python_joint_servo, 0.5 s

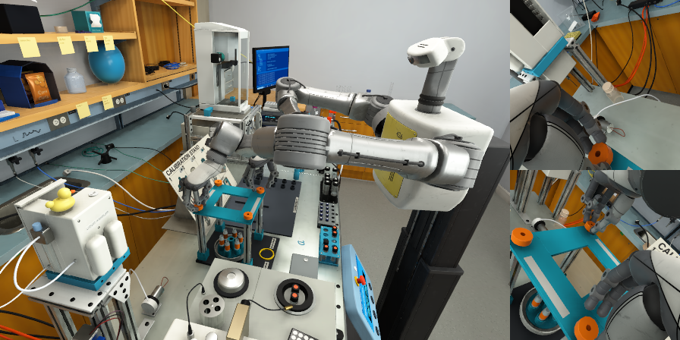R joints 89 44 -88 133 47 -79 102, 543 13 246, 0 3 -100, 97 24 1, 36, tips 14 25 134, 26 76 135, 6 78 135, -11 45 64. L joints 98 40 -100 95 70 -87 127, 733 131 237, 0 0 -100, -65 -76 0, 18, tips 16 -34 133, 25 -69 135, 6 -68 134, -11 -44 68. Torso joints 852. Base. Camera 528 829 731, 4 -89 -46, -100 -6 3
right.servo_j([1.548, 0.770, -1.531, 2.314, 0.816, -1.372, 1.779])
right.gripper.move(0.036)
right.move_thumb(0.014, 0.025, 0.134)
right.move_index(0.026, 0.076, 0.135)
right.move_middle(0.006, 0.078, 0.135)
right.move_ring(-0.011, 0.045, 0.064)
left.servo_j([1.703, 0.691, -1.740, 1.661, 1.228, -1.524, 2.217])
left.gripper.move(0.018)
left.move_thumb(0.016, -0.034, 0.133)
left.move_index(0.025, -0.069, 0.135)
left.move_middle(0.006, -0.068, 0.134)
left.move_ring(-0.011, -0.044, 0.068)
torso.move(0.852)
base.move(0.000, 0.000, 0.000)

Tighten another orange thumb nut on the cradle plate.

right.servo_j([1.644, 0.922, -1.614, 2.155, 1.401, -0.600, 0.427])
right.gripper.move(0.039)
right.move_thumb(0.014, 0.023, 0.134)
right.move_index(0.026, 0.078, 0.135)
right.move_middle(0.006, 0.078, 0.136)
right.move_ring(-0.011, 0.043, 0.070)
left.servo_j([1.654, 0.905, -1.764, 1.832, 0.980, -1.035, 1.607])
left.gripper.move(0.003)
left.move_thumb(0.017, -0.052, 0.127)
left.move_index(0.023, -0.058, 0.131)
left.move_middle(0.006, -0.060, 0.131)
left.move_ring(-0.011, -0.045, 0.062)
